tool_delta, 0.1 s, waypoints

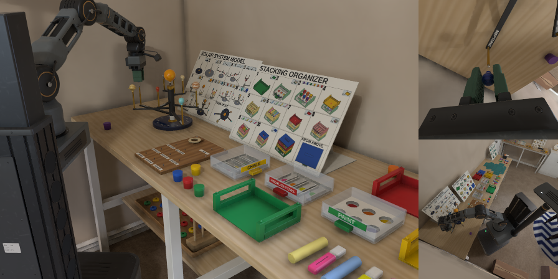R -323 356 1658, 0 100 0, -10 0 -100, 19. Base. Camera 1285, -1 37 93, 100 2 0

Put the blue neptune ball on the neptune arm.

R500500509499500500495 B500500500
